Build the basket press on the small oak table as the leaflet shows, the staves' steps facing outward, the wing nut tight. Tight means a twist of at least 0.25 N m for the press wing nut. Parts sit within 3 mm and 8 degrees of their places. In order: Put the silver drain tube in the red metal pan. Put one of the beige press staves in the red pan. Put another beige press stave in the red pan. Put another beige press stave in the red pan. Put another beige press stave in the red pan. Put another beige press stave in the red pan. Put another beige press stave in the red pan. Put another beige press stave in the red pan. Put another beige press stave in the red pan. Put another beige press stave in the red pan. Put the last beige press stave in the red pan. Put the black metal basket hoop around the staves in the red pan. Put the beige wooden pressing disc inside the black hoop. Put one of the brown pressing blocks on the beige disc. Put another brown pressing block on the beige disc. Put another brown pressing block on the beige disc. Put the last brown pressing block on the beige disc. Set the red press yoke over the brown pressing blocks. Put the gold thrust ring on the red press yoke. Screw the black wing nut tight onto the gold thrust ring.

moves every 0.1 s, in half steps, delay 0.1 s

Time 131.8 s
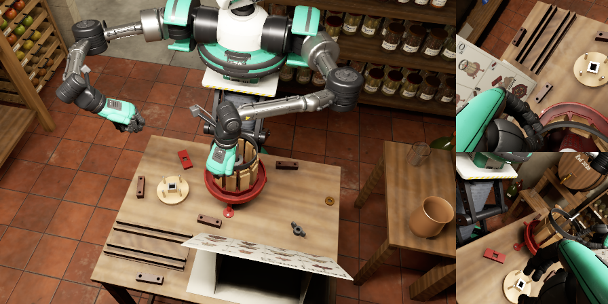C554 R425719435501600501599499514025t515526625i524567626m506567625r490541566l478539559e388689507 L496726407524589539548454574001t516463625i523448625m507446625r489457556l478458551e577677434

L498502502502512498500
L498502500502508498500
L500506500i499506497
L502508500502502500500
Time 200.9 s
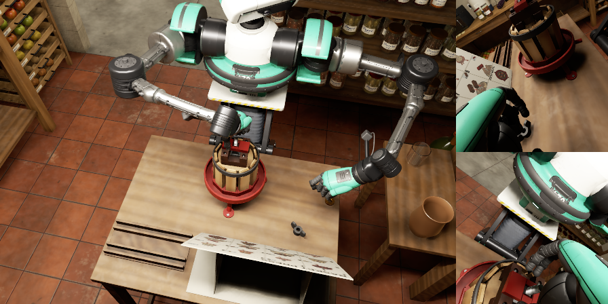C554 R501717424502600500533500595045t515516624i524577626m507576625r490541559l478540554e431677447 L577750400498599514600501510031t516485608i516421612m506456574r490460566l478461560e641690463

R381494493502558500500l500500502e400500579 L545608535509444504500t500497500i501506495m500500499r500500499l501500499
R382500491502562500500r500501503 L543606532508450503500t500495499i501509493m500500497r500500497l500500497
R384506489502562500500r500500502l500500502 L536594525508462503500t501501499i500500498m500500501r500499500l500500501
R384506489502560502500r500500502 L522570514504476503500t501502499r500500501l500500501
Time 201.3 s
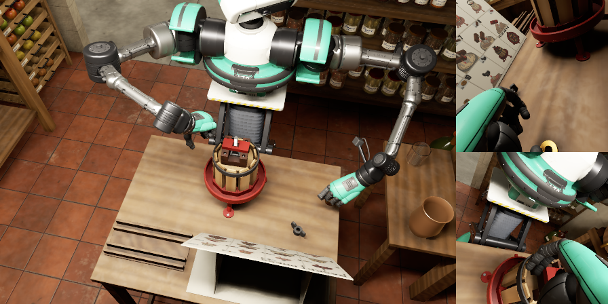C554 R476716422502600499569499573046t515516624i524577626m507577625r490541564l478540556e410677462 L586772407489597520588501547023t516480607i517428607m506456572r490460564l479461558e644689475

R380506488502560502500l500500502e444506585 L511542506502486500500t500504500
R378506488502560500500 L502518502r500500501
R378506488502556500500 L500504502i500499500
R382506489500548502500l501500501
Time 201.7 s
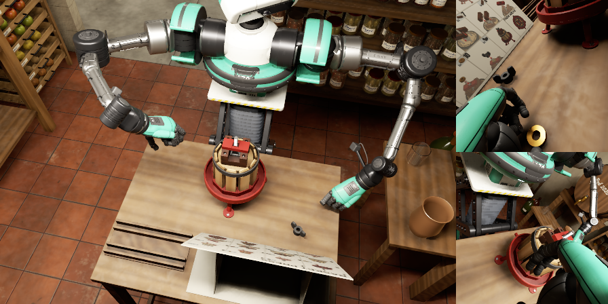C554 R451718419501600500593499537046t515516624i524577626m507577625r490540566l478540558e398680480 L588780408486597520584500554028t516483607i516423608m506457575r490460566l479461559e644690475

R398504490500536502500
R428504491502522500500
R458504494502512502500l500499501
R482500497500504502500
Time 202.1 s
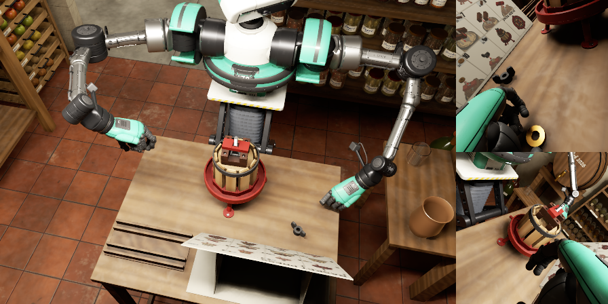C554 R432719417501600501599499514046t515516624i524577626m507577625r490540566l479540559e394682490 L588780408487597520584500554029t516483607i516423608m506457575r490460566l479461559e644690475

hold
hold
hold
hold
R500500500 L498512498
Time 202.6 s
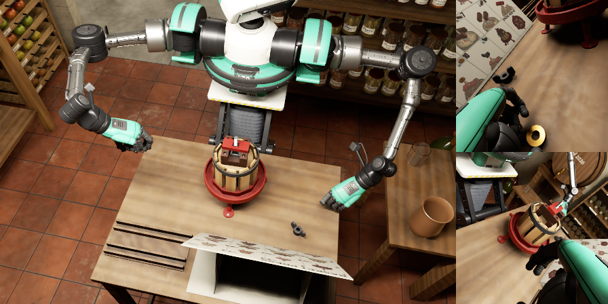C554 R431719417500600501599500513046t515516624i524577626m507577625r490540566l479539560e394682491 L588780408487597520584500554029t516483607i516423608m506457575r490460566l479461559e644690475

L498526498
L498532498
L498526498
L500516500
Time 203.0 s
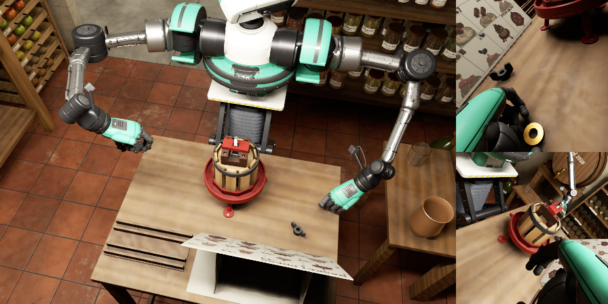C554 R431719417500600501599500514046t515516624i524577626m507577625r490540566l479539560e394682491 L588785408487597520584500554029t516483607i516423608m506457575r490460566l479461559e643691472

L500506500
hold
hold
Lt500498500i500503500
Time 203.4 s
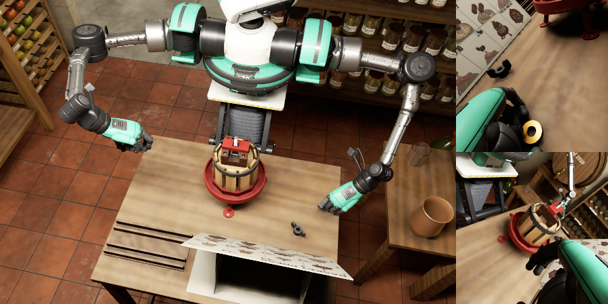C554 R431719417500600501599500514046t515516624i524577626m507577625r490540566l479539560e394682491 L587787408487597520584500554028t516483607i516423608m506457575r490460566l479461559e643691471

L500500502t501492500i501508500
Lt501488500i501512500
Lt501489500i501510500
L500500500i501505500
Lt499505500i500501499m500500499
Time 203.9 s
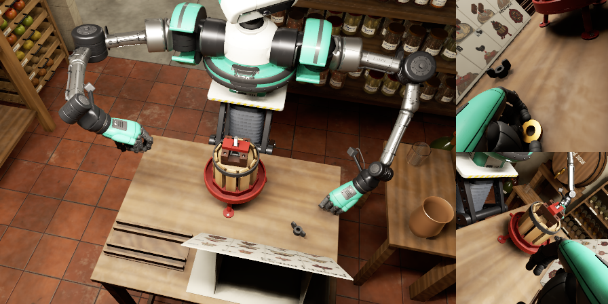C554 R431719417500600501599500514046t515516624i524577626m507577625r490540566l479539560e394682491 L587787408487597520584500554015t517475607i517432608m506457575r490460566l479461559e643691471

R500500500 Lt499503499i501504498m500500497r500500497l500499498
Ll501500497
Lt500497499i500505499m500500497r500500497l501500497
Lm500500497r500500497l501499498
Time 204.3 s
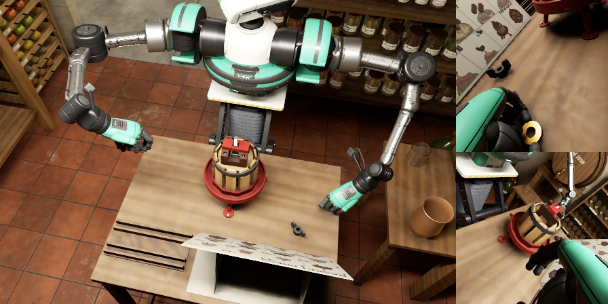C554 R431719417500600501599500514046t515516624i524577626m507577625r490540566l479539560e394682491 L587787408487597520584500554017t516478606i518434607m506457572r490460564l479461558e643691471

Lt501496499m500500497r500500497l500500498
Li501505499m500500497l500500498
Lm500500497r500500497l500500498
Li501505498m500500497l500499498
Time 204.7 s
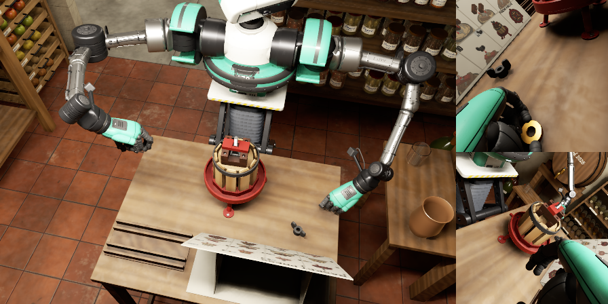C554 R431719417500600501599500514046t515516624i524577626m507577625r490540566l479539560e394682491 L587787408487597520584500554016t518476607i517434608m506457569r490460561l479461555e643691471

L500498500
L500490500t499498499m500499498r500499499l500499499
L498478500
L489460502500502500500
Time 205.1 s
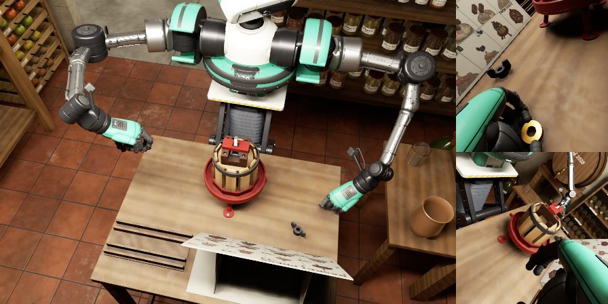C554 R431719417500600501599500514046t515516624i524577626m507577625r490540566l479539560e394682491 L587786408487597520584500554015t518475607i517434608m506456566r490460559l478459553e643691471

L475440506500506500500r500499499
L450422509500510500500
L431412512500512500500e502498513
Re500494500 L421408512500514500500
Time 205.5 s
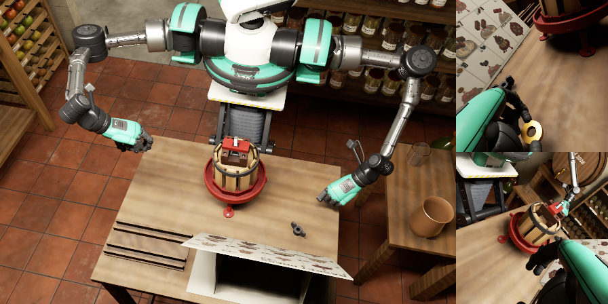C554 R431719417500600501599500514046t515516624i524577626m507577625r490540566l479539560e394682491 L582774409487597520586501551016t517475607i517434608m506456565r490458558l478459553e644689475

L419408512502514500500e499502486
Re500492502 L415406511502516502500
L412416516502516500500
L408412514500518500500
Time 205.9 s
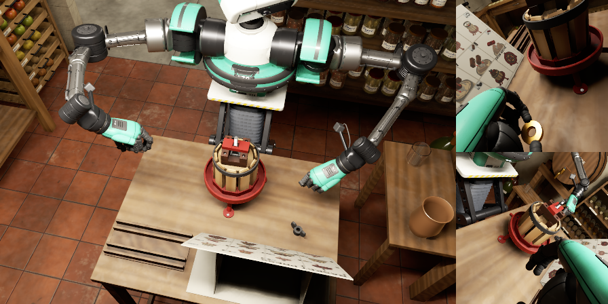C554 R431719417500600501599500513046t515516624i524577626m507577625r490540566l479539560e394682491 L565756411490597522591500542016t517475607i517434608m506456565r490458558l478459553e644689473

L408418516500518500500
L408418516500518502500
L408418516502518502500e468492421
L408418516502518500500e459482415
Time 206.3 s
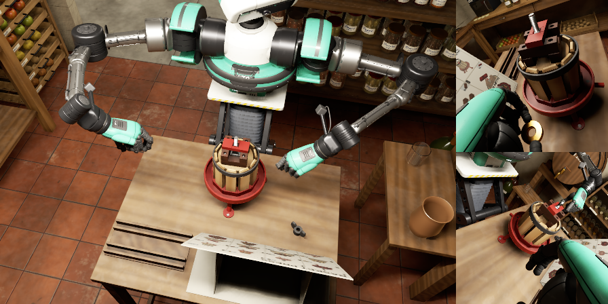C554 R431719417500600501599500514046t515516624i524577626m507577625r490540566l479539560e394682491 L546738415493597522595500530016t517475607i517434608m506456565r490458558l478459553e640689461

L408416514500516500500
L408418516500516500500
L405422519500518502500
L403438521500516502500e425470423
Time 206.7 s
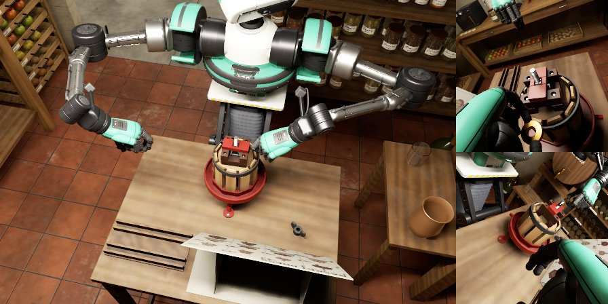C554 R431719417500600501599500514046t515516624i524577626m507577625r490540566l479539560e394682491 L527720418496597523598500518016t517475607i517434608m506456565r490458558l478459553e630685443

L404458523502514502500e421472433
L425484521502512500500e438480452
L450500517500510502500
L478506510
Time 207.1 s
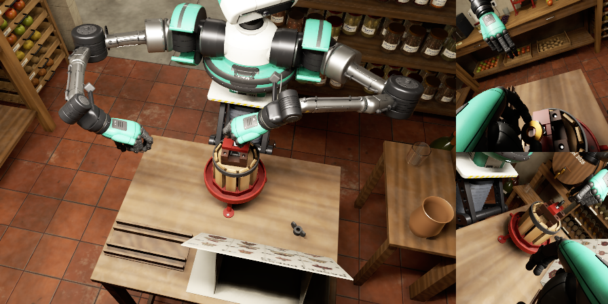C554 R431719417500600501599500514046t515516624i524577626m507577625r490540566l479539560e394682491 L508711422499597524600500507016t517475607i517434608m506456565r490458558l478459553e615679429

L495504503
hold
hold
hold
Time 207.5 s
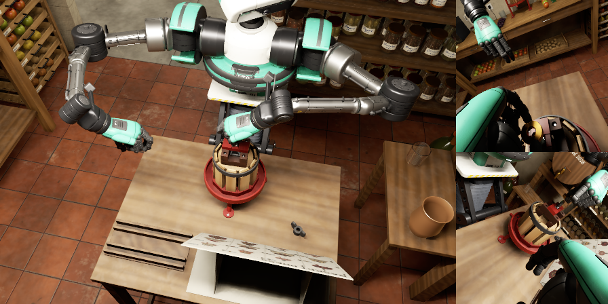C554 R431719417500600501599500514046t515516624i524577626m507577625r490540566l479539560e394682491 L505712424498597524600501505016t517475607i517434608m506456565r490458558l478459553e612679427

L498504500
L498508500
L500510500
L500510500
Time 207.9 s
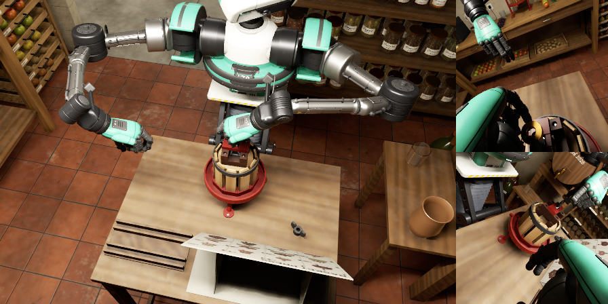C554 R431719417500600501599500514046t515516624i524577626m507577625r490540566l479539560e394682491 L505713423498597524600501505016t517475607i517434608m506456565r490458558l478459553e612679427

L500512500
L500512500
L500510500
L500510500
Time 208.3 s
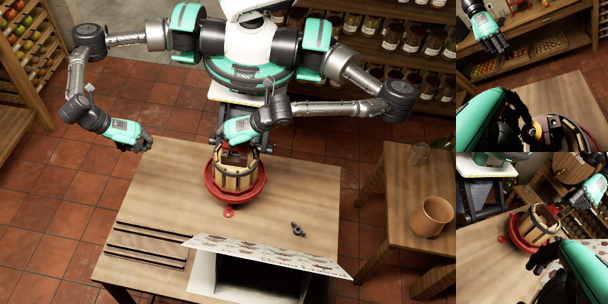C554 R431719417500600501599500514046t515516624i524577626m507577625r490540566l479539560e394682491 L505716423498597524600501505016t517475607i517434608m506456565r490458558l478459553e613680427

L500510500
L500512500
L500512500
L500512500
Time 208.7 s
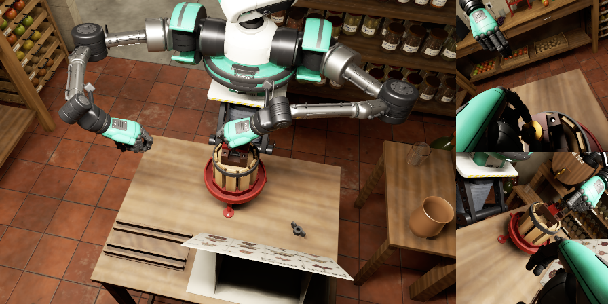C554 R431719417500600501599500514046t515516624i524577626m507577625r490540566l479539560e394682491 L505718423498597524600501505016t517475607i517434608m506456565r490458558l478459553e613681427

L500510500
L500510500
L500510500
L500512500
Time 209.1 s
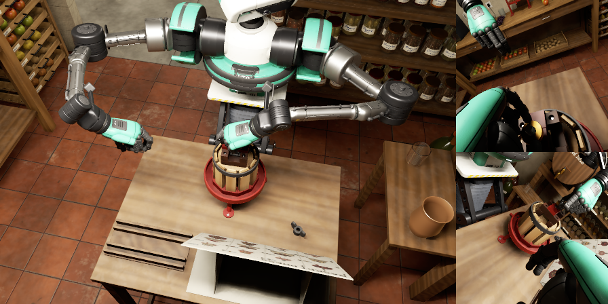C554 R431719417500600501599500514046t515516624i524577626m507577625r490540566l479539560e394682491 L505720423498597524600501505016t517475607i517434608m506456565r490458558l478459553e613682427

L500512500
L500510500
L500510500
L500510500
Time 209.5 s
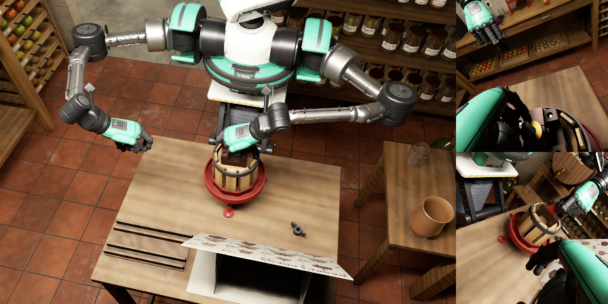C554 R431719417500600501599500514046t515516624i524577626m507577625r490540566l479539560e394682491 L505723423498597524600501505016t517475607i517434608m506456565r490458558l478459553e613684427

L500498500t499497499i501507498r499499500
L500498500
hold
hold
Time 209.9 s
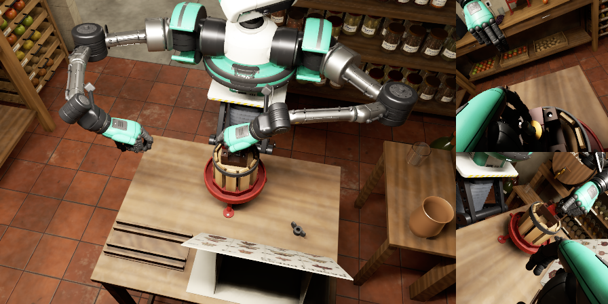C554 R431719417500600501599500514046t515516624i524577626m507577625r490540566l479539560e394682491 L505723423498597524600501505016t517475607i517434609m506456565r490458557l478459553e613684427

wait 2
Lt500497498i501505498
L500498500t500499499i500502499
Lt500501500i500499500
L500496500t500502500i500499500
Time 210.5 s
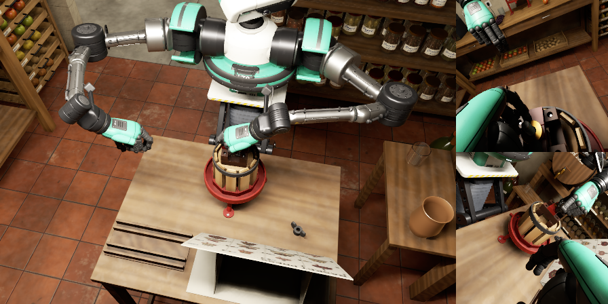C554 R431719417500600501599500514046t515516624i524577626m507577625r490540566l479539560e394682491 L505723423498597524600501505016t517475607i518434609m506456565r489457558l478459553e613684427

L501482496t500503500i500498500
L504472489498498500500i500498500
L523484464496490499500t499505500i499493500m500500502r500501502l500501501
L546508439494482499500t498506500i499492499m500501505r500500503l500501504
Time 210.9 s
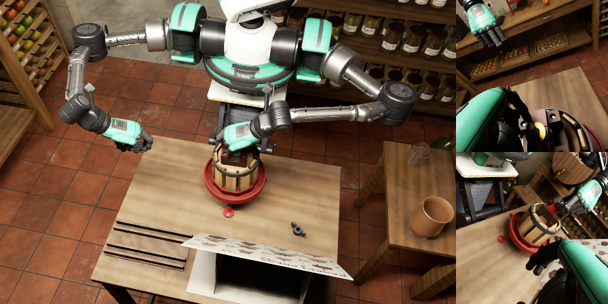C554 R431719417500600501599500514046t515516624i524577626m507577625r490540566l479539560e394682491 L505720422498597523600501505020t518478607i517432609m506456565r489457558l478459553e613683427

L569536425490474498500t499504500m500500506r500502506
L583558424488470498500m500500506r500500504l500500503
L588574431488470498500t500500499m500500504e561520556
L589580437489470496500m500500503r500500502l500500502e551516554
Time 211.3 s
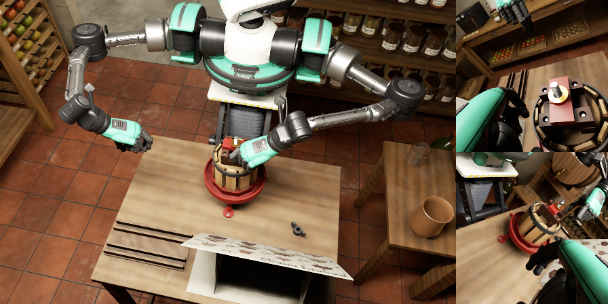C554 R431719417500600501599500514046t515516624i524577626m507577625r490540566l479539560e394682491 L518726408495598517598501522028t516483607i516424608m506456571r490459563l478460556e622686434

L588580439489470496500e542518550
L586582440489470494500m500500501e538518548
L586586442489470494500r500501501l501500501e531516542
L585586444489470494500e521512532
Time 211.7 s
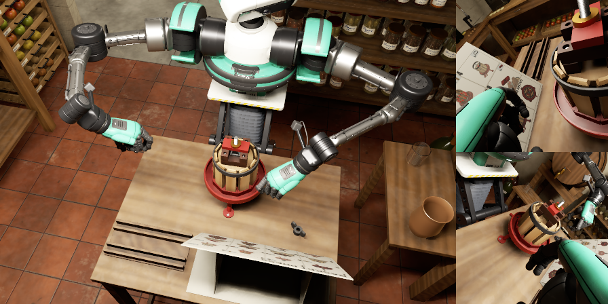C554 R431719417500600501599500513046t515516624i524577626m507577625r490540566l479539560e394682491 L536743394495600509590501543028t516483606i516424608m506456574r490459565l478460558e632689445

L581588448491472494500r500501501
L572586452491476494500l500501501
L551570467493484495500
L530552481494490497500
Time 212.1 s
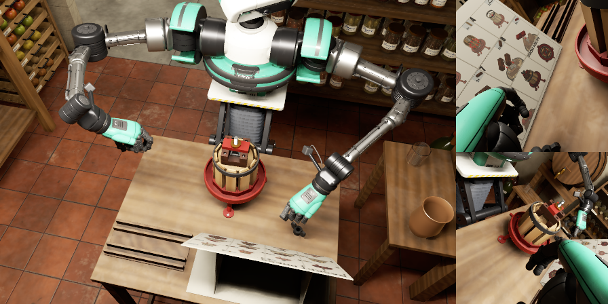C554 R431719417500600501599500513046t515516624i524577626m507577625r490540566l479539560e394682491 L553761383498600502580501560028t516483606i516424608m506456574r490460566l479460559e635692450

L512528492
L503508496498498500500l501500500
hold
hold
